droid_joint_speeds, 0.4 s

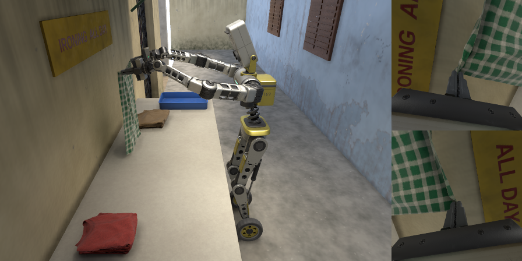R joints 106 12 -87 40 -120 33 -53, 784 -105 552, 97 18 -19, 19 0 98, 2. L joints 101 22 -72 46 -122 36 -66, 781 193 552, 97 -16 -19, -19 0 -98, 2. Torso joints 472. Base. Camera 437 1657 923, -3 -89 -45, -100 4 -1

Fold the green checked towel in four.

[-0.08, 0.27, -0.07, 0.54, -0.28, 0.14, 0.44, 0.95, -0.14, 0.24, -0.04, 0.47, -0.18, 0.12, 0.33, 1.00, 0.000, 0.000, 0.000, 0.000]
